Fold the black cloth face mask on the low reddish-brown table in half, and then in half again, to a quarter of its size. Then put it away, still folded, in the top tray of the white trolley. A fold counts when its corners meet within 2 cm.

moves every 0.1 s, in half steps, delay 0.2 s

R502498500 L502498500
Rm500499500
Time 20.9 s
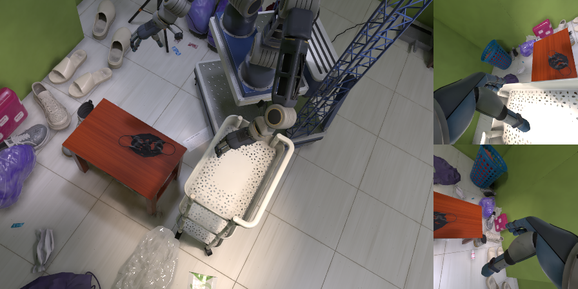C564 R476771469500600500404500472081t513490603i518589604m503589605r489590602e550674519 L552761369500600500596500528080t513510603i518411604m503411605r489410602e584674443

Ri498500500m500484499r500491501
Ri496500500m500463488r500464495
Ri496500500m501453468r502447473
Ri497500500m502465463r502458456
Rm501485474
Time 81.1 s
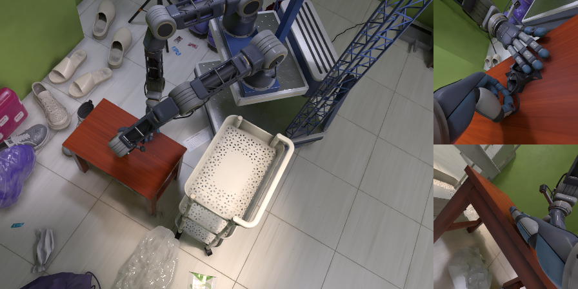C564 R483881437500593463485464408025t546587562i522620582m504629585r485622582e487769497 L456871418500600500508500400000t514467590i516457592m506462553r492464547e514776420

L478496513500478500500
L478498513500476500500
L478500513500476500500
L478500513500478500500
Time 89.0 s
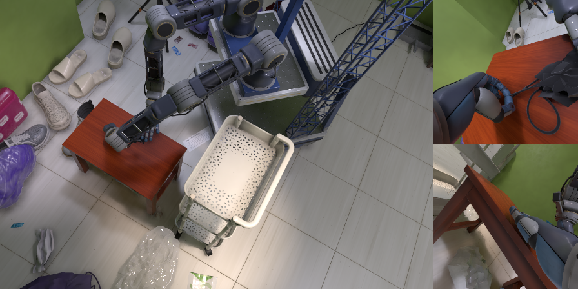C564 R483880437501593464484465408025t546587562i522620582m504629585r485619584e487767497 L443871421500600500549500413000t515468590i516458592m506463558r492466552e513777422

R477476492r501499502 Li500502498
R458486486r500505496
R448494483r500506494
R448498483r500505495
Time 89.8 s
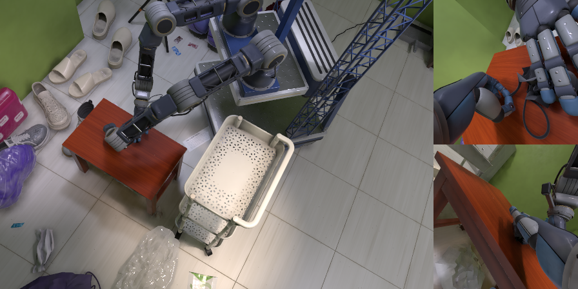C564 R469876432502594467484468407025t546587562i522620582m504629585r486619586e487766497 L442871421500600500549500413000t514468590i516457592m506463559r492466552e513777422

R501518506
R502514507r499503496
R502508507
R502508507r499502497
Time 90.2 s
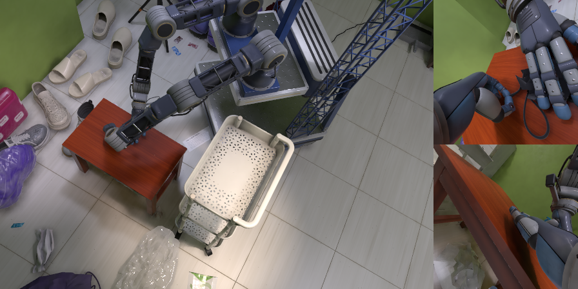C564 R468881433502594467484468407025t546587562i522620581m504629585r486622582e487771498 L442871421500600500549500413000t514468590i516457592m506463559r492466552e513777422

hold
hold
Rr499500499
Rm500499502r499500499
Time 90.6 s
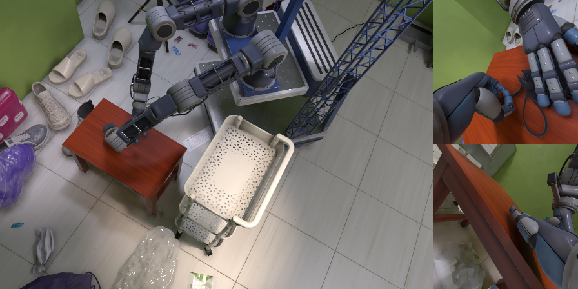C564 R468882433501594466484467407026t546587562i522620581m504630584r485624580e487771498 L442871421500600500549500413000t514468590i516457592m506463559r492466552e513777422

Rr499499499
R501504502r499499499
R501508502m500499501r499500498
Rr499500497
R503508505502500499500r498501496
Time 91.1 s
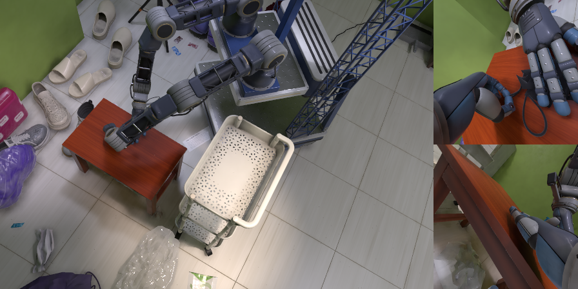C564 R468882433501594466484467407026t546587562i522620581m504630584r485624579e487772498 L442871421500600500549500413000t514468590i516457592m506463559r492466552e513777422

Rm500498503r498500497
Rm500496504r499499499
R501506502m500496505r500498502
Ri500498503r501498505
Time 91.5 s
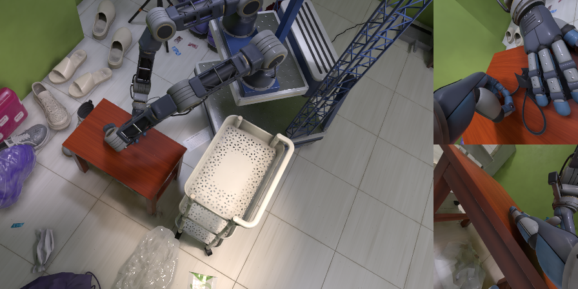C564 R468883434501594466484466407028t546587562i523622579m504632582r484625576e487773498 L442871421500600500549500413000t514468590i516457592m506463559r492466552e513777422

R503506503m500494507
Rr501497506
Ri499498502m499493507r501495507
Ri499498502m499493508r501494507
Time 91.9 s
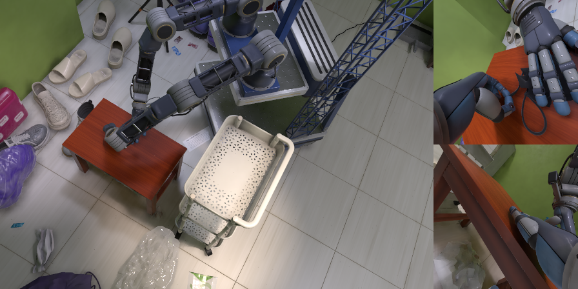C564 R468883434501594465485466407027t546587562i523622580m504631582r484625577e487773498 L442871421500600500549500413000t514468590i516457592m506463559r492466552e513777422

Rm499493508r501494508
Ri499497503r501494508
Rm499492508r501493508
Rm499492508r501493508
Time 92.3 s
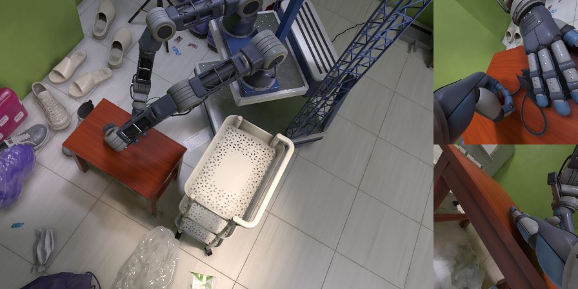C564 R468883433501594465485465408026t546587562i523621581m504630584r485624579e487773499 L442871421500600500549500413000t514468590i516457592m506463559r492466552e513777422

Rr501493508 L502496500500498500500t501497499i501504498
Ri499498502m499493508r501493508 L499494494500496500500t501496498i501505497m500500499r500499499
Rr501492508 L497492485500496500500t501495498m500500498r500499498
L497492477500494500500m500500497
